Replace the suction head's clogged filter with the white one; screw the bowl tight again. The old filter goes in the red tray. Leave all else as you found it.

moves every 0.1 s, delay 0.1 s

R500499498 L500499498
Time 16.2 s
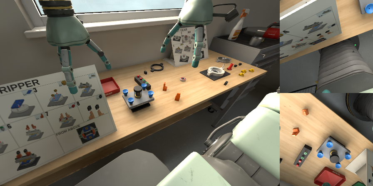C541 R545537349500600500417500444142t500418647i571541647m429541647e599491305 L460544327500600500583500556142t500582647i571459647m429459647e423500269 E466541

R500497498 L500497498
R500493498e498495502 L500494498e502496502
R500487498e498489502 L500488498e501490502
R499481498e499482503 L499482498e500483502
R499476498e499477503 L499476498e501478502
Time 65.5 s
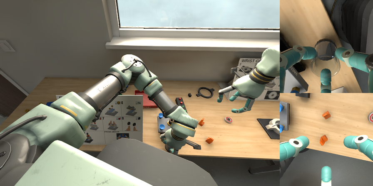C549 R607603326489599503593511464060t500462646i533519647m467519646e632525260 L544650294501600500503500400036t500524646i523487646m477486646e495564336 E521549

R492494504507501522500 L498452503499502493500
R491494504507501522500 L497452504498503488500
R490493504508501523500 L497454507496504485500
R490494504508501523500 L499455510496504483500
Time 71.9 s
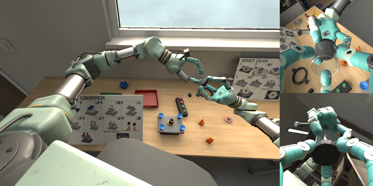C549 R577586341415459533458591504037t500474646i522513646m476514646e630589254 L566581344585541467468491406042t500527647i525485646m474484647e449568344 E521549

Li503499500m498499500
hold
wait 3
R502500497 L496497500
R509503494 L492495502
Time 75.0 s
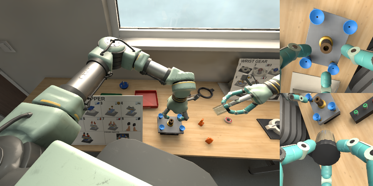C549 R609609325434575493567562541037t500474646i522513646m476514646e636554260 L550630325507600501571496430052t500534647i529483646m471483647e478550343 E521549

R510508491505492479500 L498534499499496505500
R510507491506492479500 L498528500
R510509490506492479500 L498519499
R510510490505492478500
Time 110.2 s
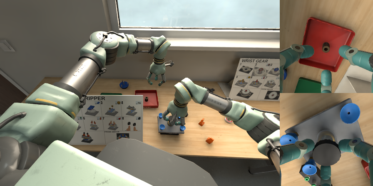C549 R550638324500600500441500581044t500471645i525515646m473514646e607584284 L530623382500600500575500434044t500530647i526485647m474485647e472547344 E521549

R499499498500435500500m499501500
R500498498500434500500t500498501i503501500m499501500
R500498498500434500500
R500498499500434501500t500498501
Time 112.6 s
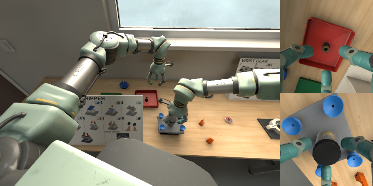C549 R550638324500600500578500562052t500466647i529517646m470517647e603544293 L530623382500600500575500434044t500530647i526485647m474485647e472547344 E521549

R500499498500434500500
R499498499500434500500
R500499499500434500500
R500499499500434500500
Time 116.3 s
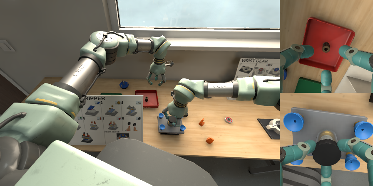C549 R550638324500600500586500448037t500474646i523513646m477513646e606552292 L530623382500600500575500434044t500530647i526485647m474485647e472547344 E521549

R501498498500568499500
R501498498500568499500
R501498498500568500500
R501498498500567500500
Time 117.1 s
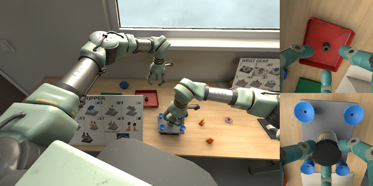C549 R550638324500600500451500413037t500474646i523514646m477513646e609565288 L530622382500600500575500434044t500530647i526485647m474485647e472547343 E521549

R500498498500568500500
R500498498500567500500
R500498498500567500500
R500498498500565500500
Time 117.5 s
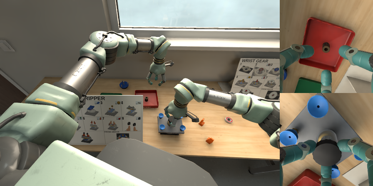C549 R550638324500600500403500476037t500474646i523514646m477513646e609573286 L530622382500600500575500434044t500530647i526485647m474485647e472547343 E521549

R500498498500554500500
R499498498500540500500
R499497498500527500500
R499497498500520500500
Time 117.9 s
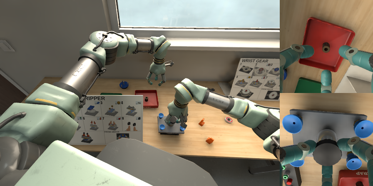C549 R550638324500600500412500547037t500475646i525512646m478514646e608579284 L530622382500600500575500434044t500530647i526485647m474485647e472547343 E521549

R499497498500515500500i461483474m533476475
R499497498500512500500
R499497498500509500500
R498497498500506500500
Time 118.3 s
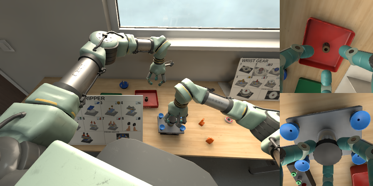C549 R550638324500600500427500568037t500475646i526511646m480516646e608581284 L530622382500600500575500434044t500530647i526485647m474485647e472547343 E521549

R498497498500505500500i459485474m531473475
R498497498500504500500
R498497498500504500500i458487474m530472475
R499498498500499500500
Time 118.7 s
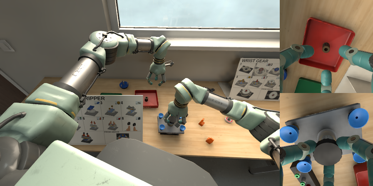C549 R550638324500600500431500572037t500475645i526510646m481516646e607582284 L530622382500600500575500434044t500530647i526485647m474485647e472547343 E521549

Ri457488473m529470475
hold
hold
R500498499
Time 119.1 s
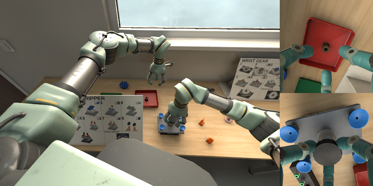C549 R550639324500600500430500571037t500475645i526511646m480516646e608582284 L530622382500600500575500434044t500530647i526485647m474485647e472547344 E521549

Rt500517493i473492488m519482489
R500498499500500500500t500502500i497499500m502498500
R499498499500499500500t500499500i501501500m499500500
R499499499500498500500t500498500i502501500m498501500
R499495499500497500500t500497499i502502499m497501499
R500485499t500493500i505504500m492503500
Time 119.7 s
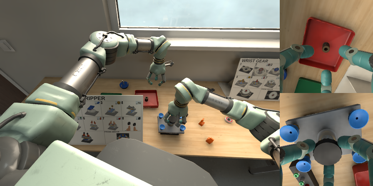C549 R550638324500600500429500570042t500472646i528511647m478518647e608582284 L530622382500600500575500434044t500530647i526485647m474485647e472547344 E521549

R501470497t500483500i511510500m483506500
R505455494t500477500i517513500m478509500
R513450487t500482500i513511500m483507500
R525455477m490504500
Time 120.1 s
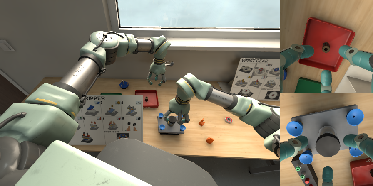C549 R551630324500600500427500569070t500457646i538520647m464523647e609576285 L530622382500600500575500434044t500530647i526485647m474485647e472547344 E521549

R536467468i503503500
R544478462500500500500
R544486462
R539490466
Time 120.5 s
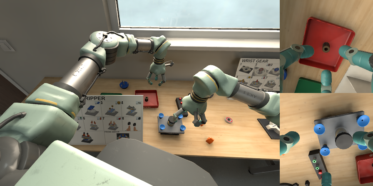C549 R561617315500600500427500569089t500447646i545526646m455527647e621568278 L530622382500600500575500434044t500530647i526485647m474485647e472547344 E521549

R528493474
hold
R504498494
hold
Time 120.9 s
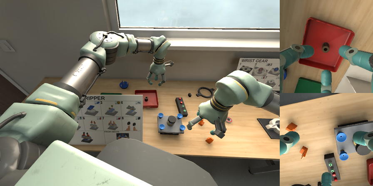C549 R573615305500600501428499569090t500447646i546526647m455526647e630566267 L530622382500600500575500434044t500530647i526485647m474485647e472547344 E521549

hold
hold
hold
hold
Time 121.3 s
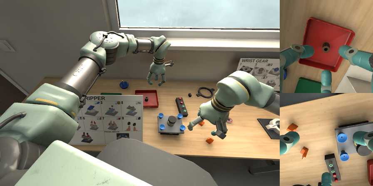C549 R573615305500600500427500569090t500447646i546526647m455527647e631566266 L530622382500600500575500434044t500530647i526485647m474485647e472547344 E521549

hold
hold
hold
hold
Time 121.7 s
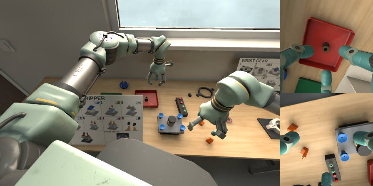C549 R573615305500600500428500569090t500447646i546526647m455527647e630566267 L530622382500600500575500434044t500530647i526485647m474485647e472547344 E521549

hold
hold
hold
hold
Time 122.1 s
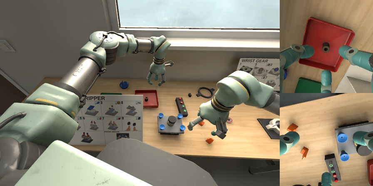C549 R573615305500600500428500569090t500447646i546526647m455526647e630566267 L530622382500600500575500434044t500530647i526485647m474485647e472547344 E521549

done
